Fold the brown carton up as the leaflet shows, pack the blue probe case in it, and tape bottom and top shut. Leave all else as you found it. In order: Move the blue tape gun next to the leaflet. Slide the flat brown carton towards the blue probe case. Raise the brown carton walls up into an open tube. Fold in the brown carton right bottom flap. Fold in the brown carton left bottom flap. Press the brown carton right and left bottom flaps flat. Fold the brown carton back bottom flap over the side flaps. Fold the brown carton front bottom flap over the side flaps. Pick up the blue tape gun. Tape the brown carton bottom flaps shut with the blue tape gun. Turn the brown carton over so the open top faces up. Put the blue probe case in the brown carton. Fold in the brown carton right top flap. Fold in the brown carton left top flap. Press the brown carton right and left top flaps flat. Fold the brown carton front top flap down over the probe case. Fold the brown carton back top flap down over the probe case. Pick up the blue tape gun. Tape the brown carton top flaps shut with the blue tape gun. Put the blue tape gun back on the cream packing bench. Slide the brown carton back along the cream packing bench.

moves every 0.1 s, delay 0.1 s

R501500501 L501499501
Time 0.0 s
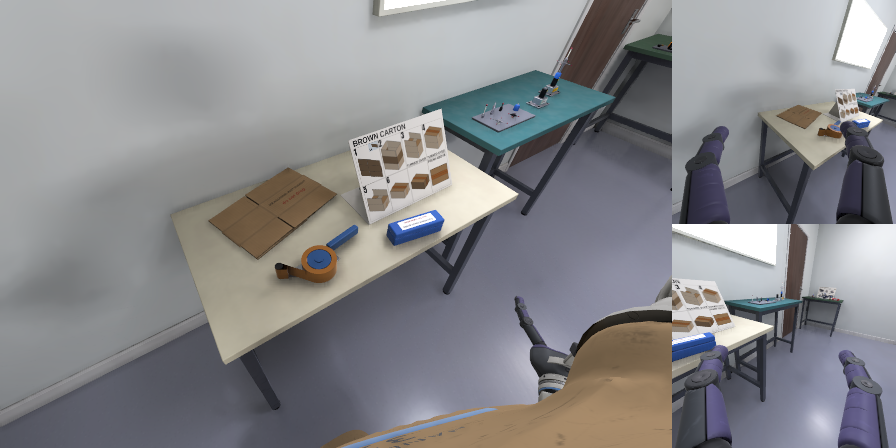C547 R615643323548507587588496452126t500426646i500574647e573595226 L373606256509507599598481492126t500575646i500426647e414591159 E472547

E510501
E536504
E567508
R500499500 E590512
E593512
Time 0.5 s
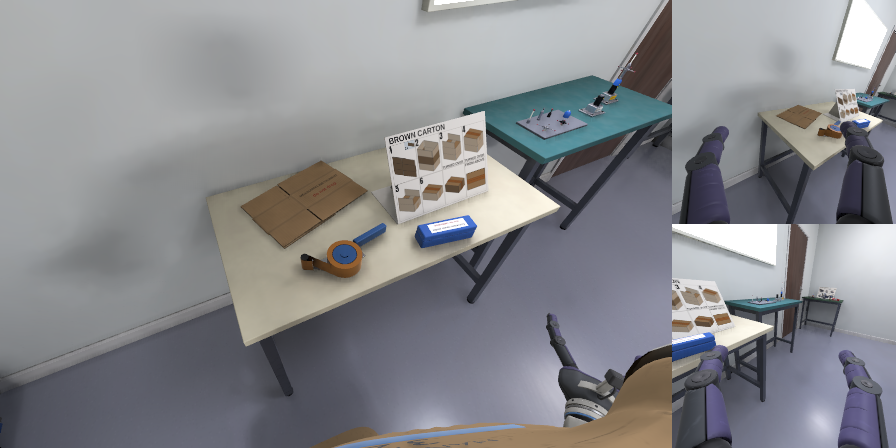C548 R629642302562507578578496438126t500426646i500574647e571595213 L380605277526507596595481475126t500575646i500426647e403591175 E482548

E573509
hold
hold
hold
hold
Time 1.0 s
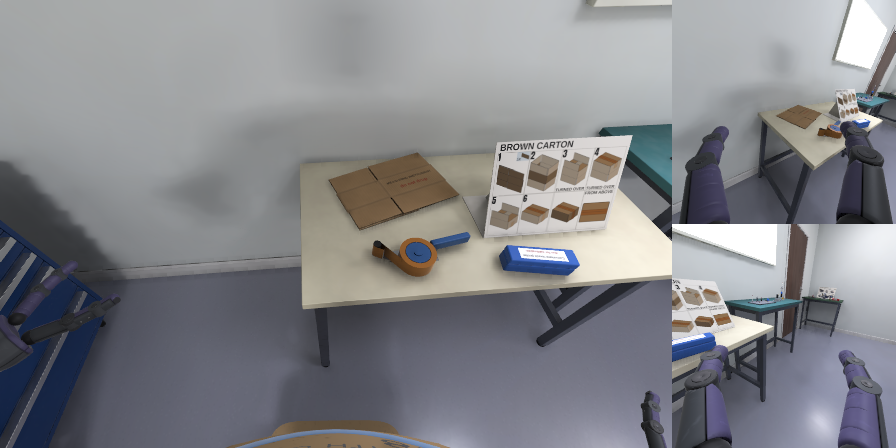C550 R644641261583507556556496417126t500426646i500574647e562594193 L399605312554507584583481448126t500575646i500426647e391590207 E500550

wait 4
L503499502501501502500
L508499505503502504500
L513498508505503506500
L519498511507505509500e500505512
L524498514509507512500e500507516
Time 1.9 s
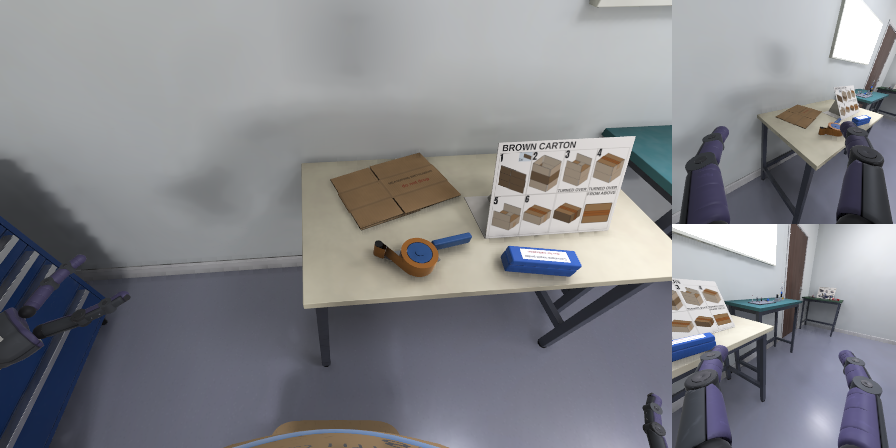C550 R644641260583507555556496417126t500426646i500574647e562594193 L402605314556506582582488445126t500575646i500426647e390591209 E500550

L529498517512508515500e499507519
L533496519515510518500e499507522
L538495519517511520500e499507526
L543493520520512522500e499506528
L546491519524513525500e499505531
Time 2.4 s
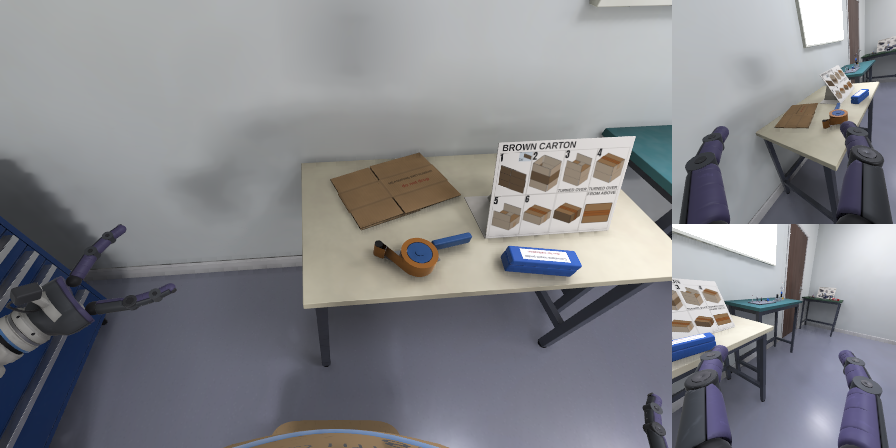C550 R644641260583507555556496417126t500426646i500574647e562594193 L419603323568505573570527434126t500575646i500426647e390595220 E500550

L549490518527515528500e499503535
L550490515530516529500e499501537
L552489513534518530500e499499539
L552489510537519532500e498496541
L550490507540520533500e498493541
